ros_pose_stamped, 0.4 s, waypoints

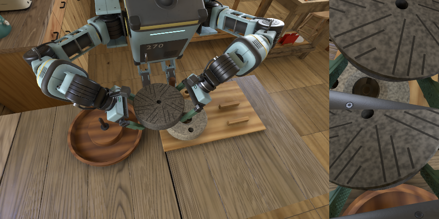R 534 -211 139, 2 64 -77, 100 -5 -1, 110. L 539 -60 138, 0 -65 -76, -100 -1 0, 110. Base. Camera 849 -213 634, -52 17 -84, 26 96 3
right_pose: {position: {x: 0.5340, y: -0.2110, z: 0.1389}, orientation: {x: -0.682, y: -0.646, z: -0.244, w: 0.240}}
right_gripper: {position: 0.1100}
left_pose: {position: {x: 0.5386, y: -0.0600, z: 0.1381}, orientation: {x: 0.667, y: -0.660, z: 0.245, w: 0.245}}
left_gripper: {position: 0.1100}
base: {forward: 0.0000, left: 0.0000, turn_left: 0.000}

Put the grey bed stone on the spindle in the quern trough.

right_pose: {position: {x: 0.5324, y: -0.2002, z: 0.1476}, orientation: {x: -0.677, y: -0.645, z: -0.259, w: 0.244}}
left_pose: {position: {x: 0.5346, y: -0.0689, z: 0.1466}, orientation: {x: 0.663, y: -0.657, z: 0.255, w: 0.253}}
base: {forward: -0.0017, left: -0.0158, turn_left: 0.000}
